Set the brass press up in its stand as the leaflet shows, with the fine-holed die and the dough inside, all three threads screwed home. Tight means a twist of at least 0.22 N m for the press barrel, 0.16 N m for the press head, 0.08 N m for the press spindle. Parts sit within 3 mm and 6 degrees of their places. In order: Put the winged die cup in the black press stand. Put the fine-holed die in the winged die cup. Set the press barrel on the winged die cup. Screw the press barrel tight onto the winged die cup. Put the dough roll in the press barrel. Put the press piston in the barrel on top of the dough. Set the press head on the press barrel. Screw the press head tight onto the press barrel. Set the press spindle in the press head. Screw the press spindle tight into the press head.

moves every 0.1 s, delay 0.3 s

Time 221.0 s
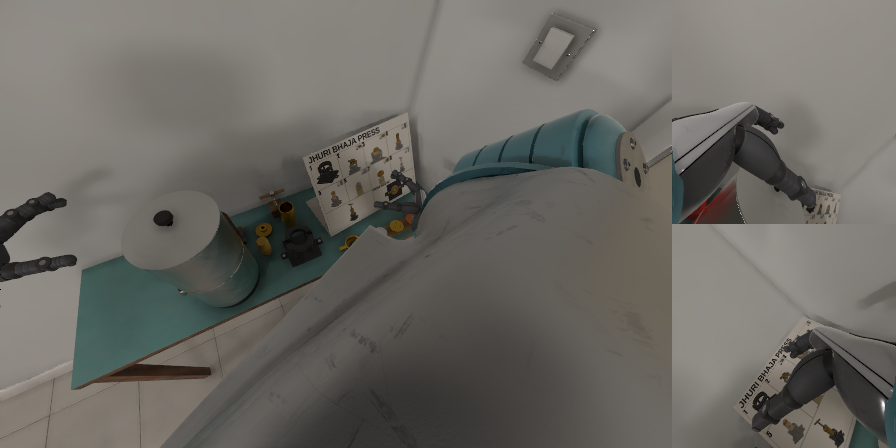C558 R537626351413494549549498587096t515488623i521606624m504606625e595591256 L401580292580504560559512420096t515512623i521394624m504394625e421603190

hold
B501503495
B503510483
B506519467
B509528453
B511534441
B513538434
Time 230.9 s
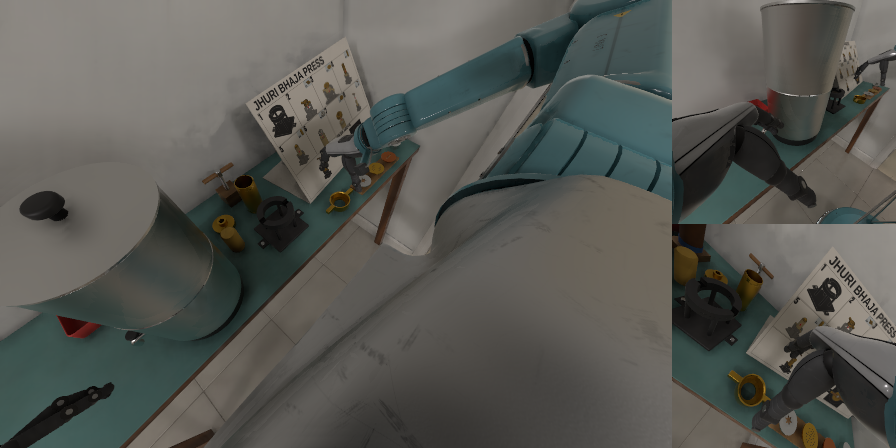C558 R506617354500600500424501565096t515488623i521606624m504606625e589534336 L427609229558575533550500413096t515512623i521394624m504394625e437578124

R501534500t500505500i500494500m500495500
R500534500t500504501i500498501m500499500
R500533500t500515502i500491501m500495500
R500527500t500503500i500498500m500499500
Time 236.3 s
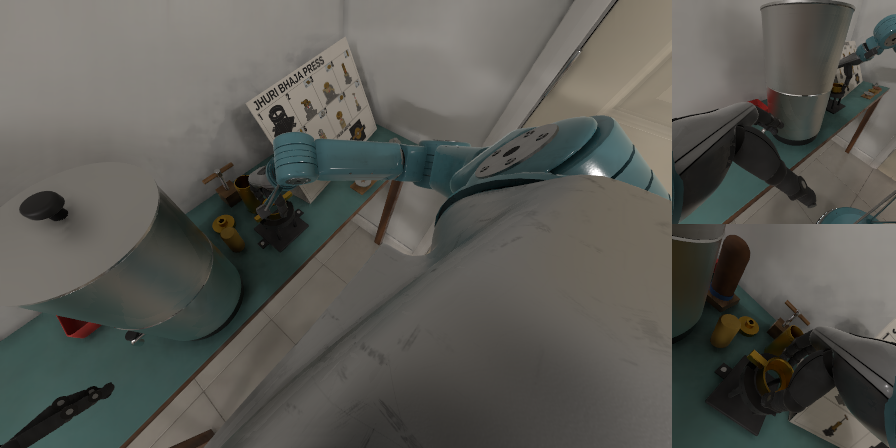C558 R465620333500600500424500565052t516512624i522578625m504579625e554588334 L427610229558575533550500413096t515512623i521394624m504394625e437579124

Rt500509499i499494499m500497499
Rt500499500i500501500m500501500
Rt500499500i500501500m500501500
Rt500499500i500501500m500502500
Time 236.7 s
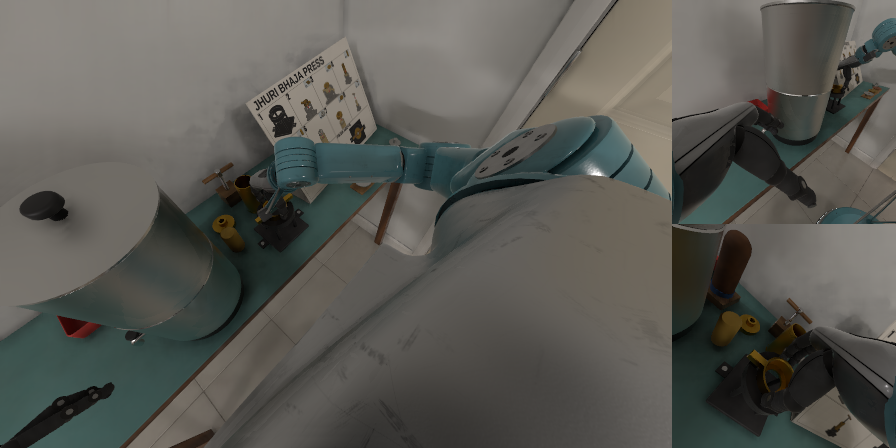C558 R465622333500600500424500565052t516511624i522579625m504579625e554588333 L427610229558575533550500413096t515512623i521394624m504394625e437579124

Rt500499500i500502500m500503500
Rt500496500i500505500m500506500
Rt500492500i500510500m500510500
Rt499493500i500509500m500509500
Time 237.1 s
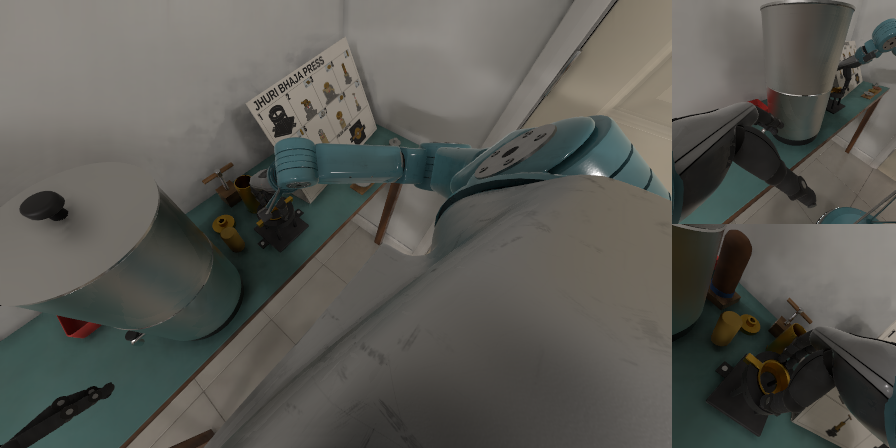C558 R465622333500600500424500565056t516509624i522581625m504581625e555588333 L427610229558575533550500413096t515512623i521394624m504394625e437579124

Rm500507500
Ri499502500
Rm500501500
Rt500501500m500499500
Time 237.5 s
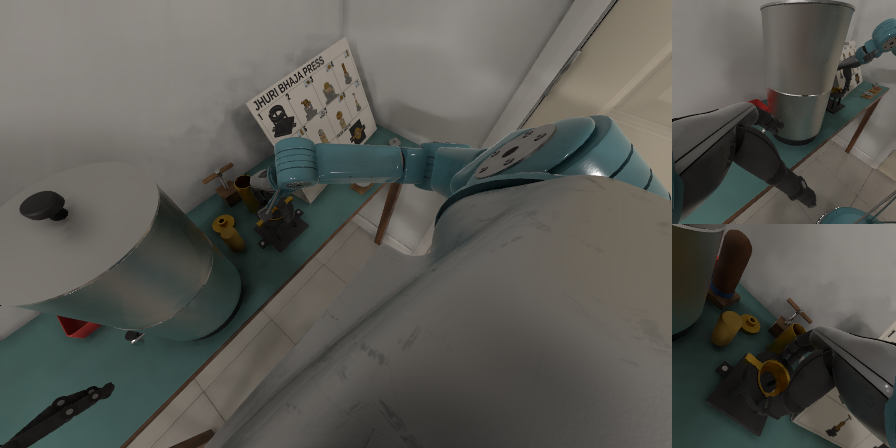C558 R465622333500600500424500565074t515502625i522591625m504591625e555588333 L427610229558575533550500413096t515512623i521394624m504394625e437579124

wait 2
R500489500
R500478500
R500473500
R500476500
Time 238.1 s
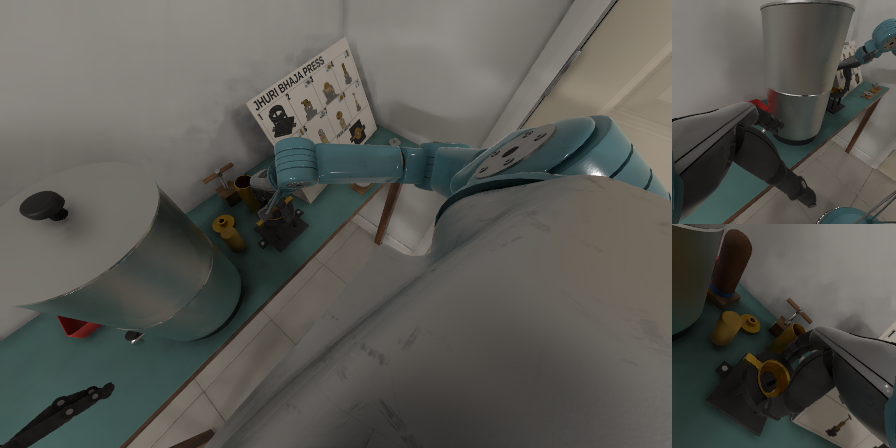C558 R466622333500600500424500565075t515502624i521592625m504592625e555588333 L427610229558575533550500413096t515512623i521394624m504394625e437579124

R500485500
hold
R500499500
hold
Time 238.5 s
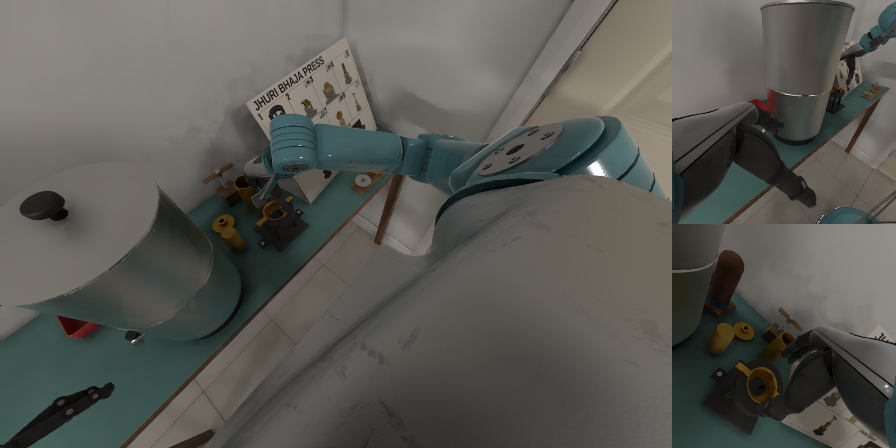C558 R465612333500600500424500565075t515502624i521592625m504592625e552586335 L427610229558575533550500413096t515512623i521394624m504394625e437579124

hold
Ri500501500m500499500
Rt500497500i499504500m500487497
Rt500492500i497509500m501465482
Rt500488499i495511499m502459463
Rt500490498i496509498m502470455
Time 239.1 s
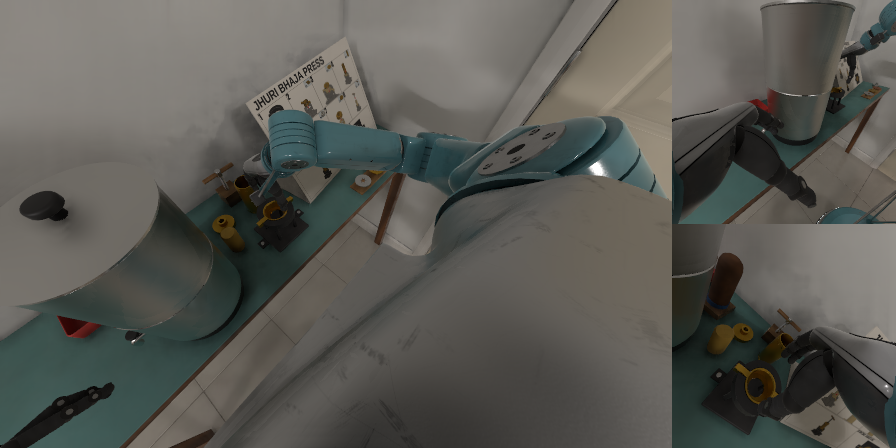C558 R466611333500600500424500565075t515502624i521592625m504591625e552585336 L427610229558575533550500413096t515512623i521394624m504394625e437579124

hold
hold
hold
Rt500499500
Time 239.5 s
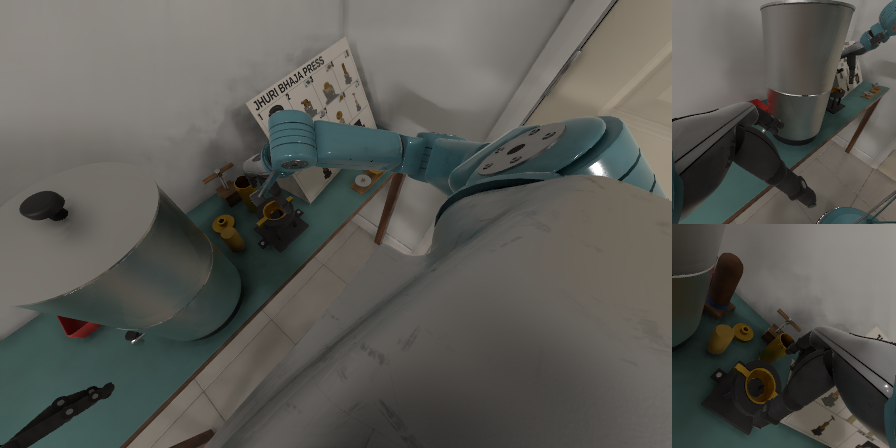C558 R466611333500600500424500565071t515490623i516605624m506545582e552585336 L427610229558575533550500413096t515512623i521394624m504394625e437579124

hold
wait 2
R511503509496497502500t500510502i499496501e524488504
R524506519492493504500t500515502i499491502
R536508527489491506500t500515499i500489501
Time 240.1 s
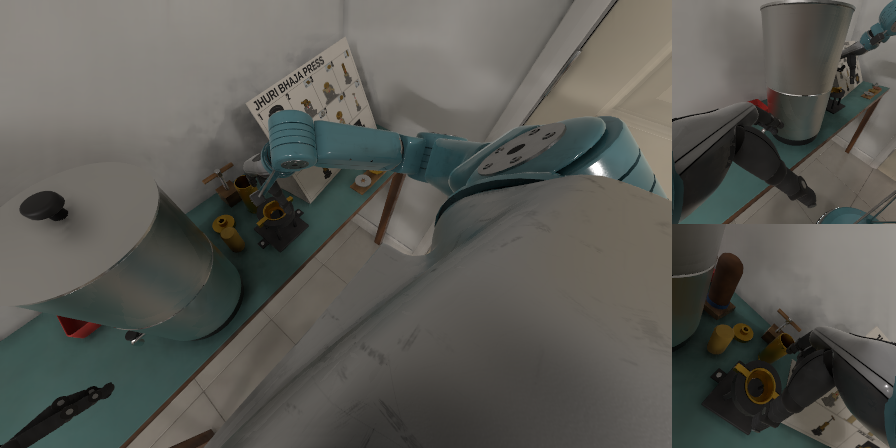C558 R466611333500600500424500565072t515487623i516606624m506544575e552585336 L427610229558575533550500413096t515512623i521394624m504394625e437579124

R541509530488489507500t500512494i500487497
R542509532487488508500t500508491i500489492
R542508533486488508500t500503494i500494494
R540508533487490508500t500502496i500497495e526456497
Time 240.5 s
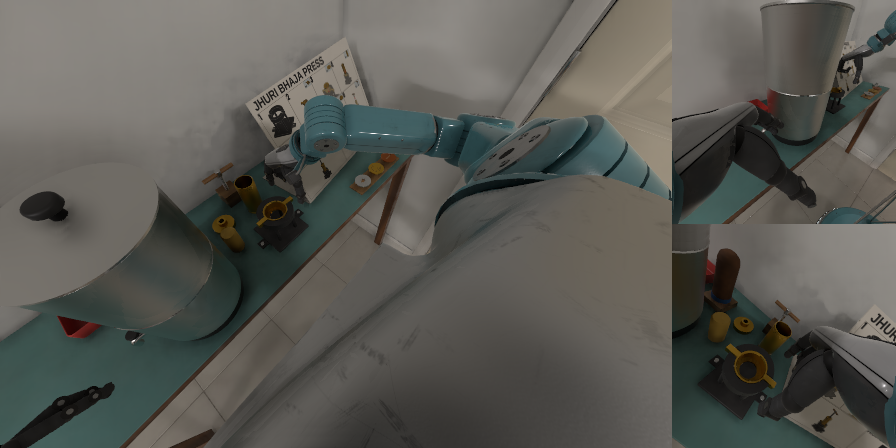C558 R476614341495599488418502557051t515504624i515594625m506544575e568577337 L427610229558574533550500413096t515512623i521394624m504394625e437579124

R537507532489491508500t500505498i500496500m500500499e515480495
R537508530493490506500t500501498i500499498e510495494
R539508530499488504500t499499499i500500497
R540508529505488501500t500498499
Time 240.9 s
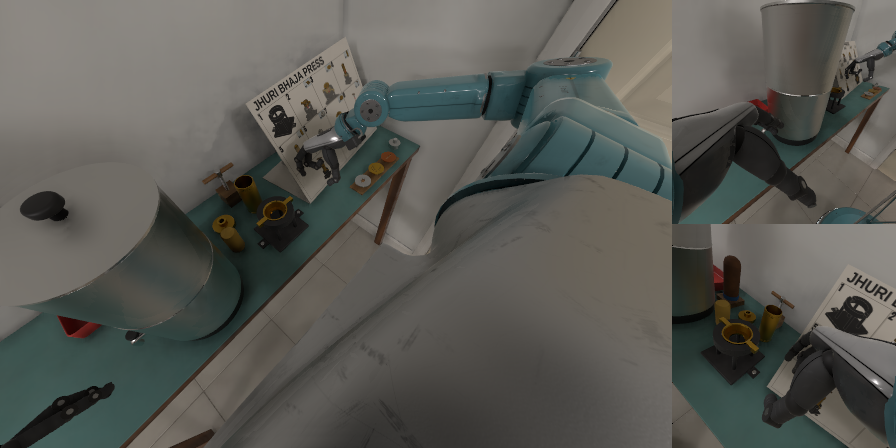C558 R493618354488594469410502543039t515510616i515584618m506544575e586555336 L427610229558574533550500413096t515512623i521394624m504394625e437579125

R540508528511488498500
R540508528514487497500e506497496
R541508528515487496500e507510492
R541509528515488496500e507513491
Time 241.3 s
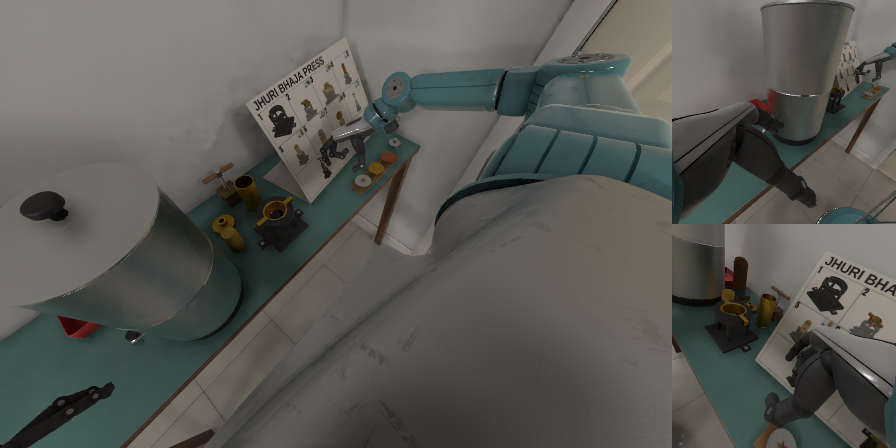C558 R509621367489594468404498528038t515510614i515583615m506544574e589553334 L427610229558574533550500413096t515512623i521394624m504394625e437579124

R539508526514489497500e505510493
R533508522512490497500e503508495
R526506518510492497500e501504498
R516504512506495498500
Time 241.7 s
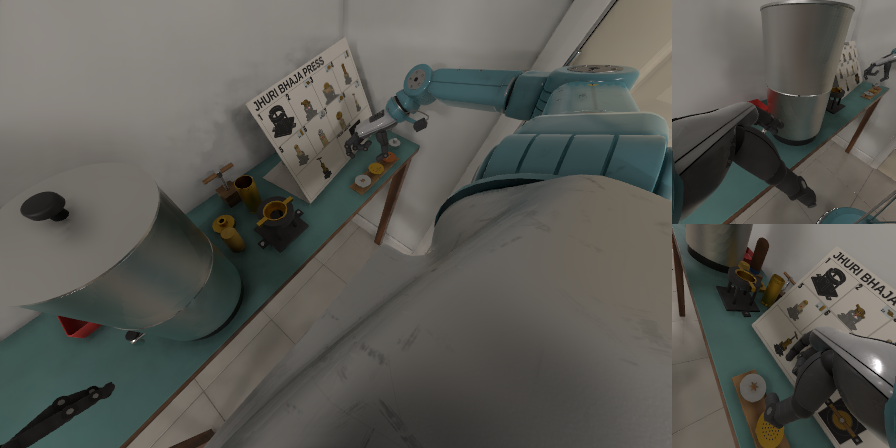C558 R526625379497599488401498510038t515510614i515584615m506544574e592555332 L427610229558575533550500413096t515512623i521394624m504394625e437578125

R507502505503498499500
hold
hold
hold
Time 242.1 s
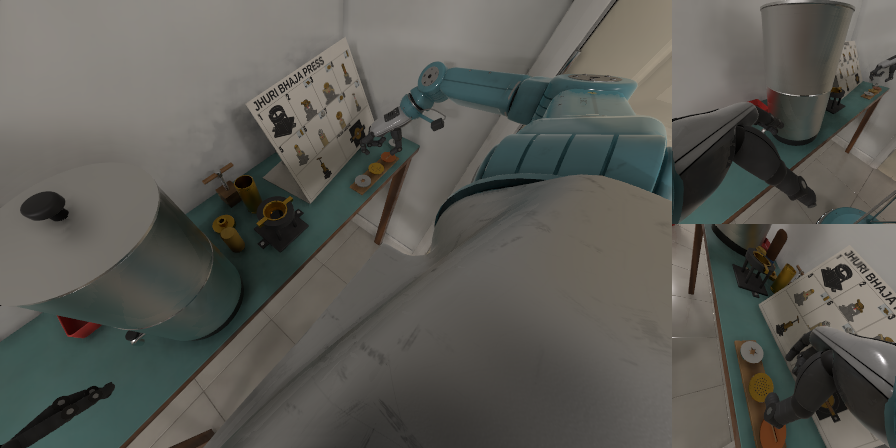C558 R536627386500600499400500500038t515510614i515584615m506544574e592558331 L427610229558575533550500413096t515512623i521394624m504394625e437579125

R499512500
R499524500
R499531500500501500500
R500532500
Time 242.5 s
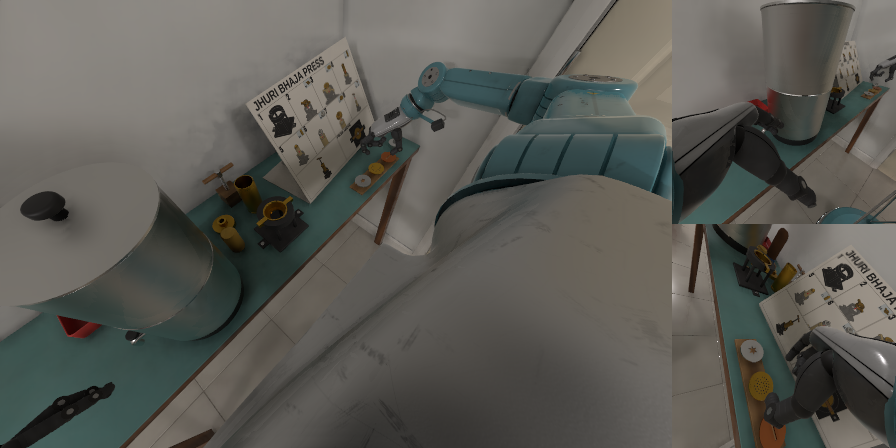C558 R536627386500600500400500500038t515510614i515584615m506544574e593558330 L427610229558575533550500413096t515512623i521394624m504394625e437579125

R499528499
R499521499
R500511500
hold
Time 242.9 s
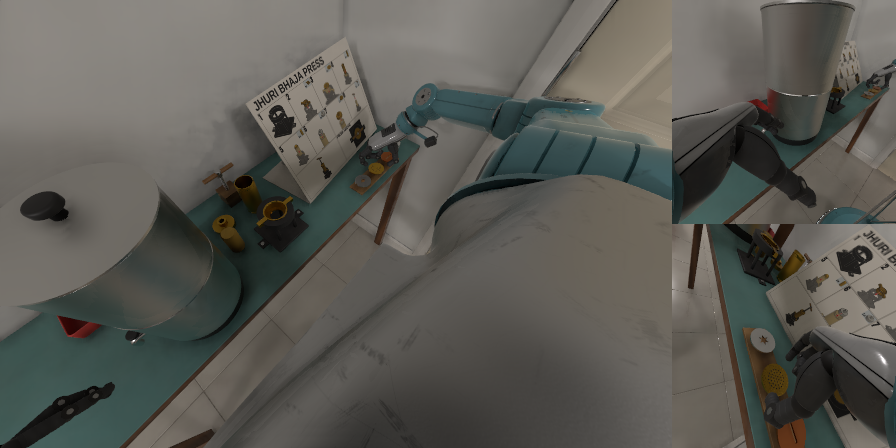C558 R536640386500600500400500501038t515510614i515584615m506544574e589566330 L427610229558575533550500413096t515512623i521394624m504394625e437579125

R500501500
Rt500502496i500497496
Rt501508493i501491493
Rt502512494i502488494
